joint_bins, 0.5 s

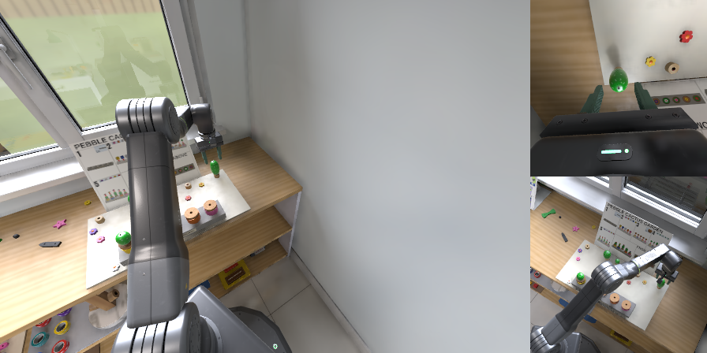R joints 44 60 45 0 75 -22, 510 -521 122, 0 0 -100, 38 93 1, 57. Torso joints 405. Base. Camera -120 -70 702, 43 -59 -69, -81 -59 0

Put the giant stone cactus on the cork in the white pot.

128 138 134 128 112 128 132 128 128 128 128
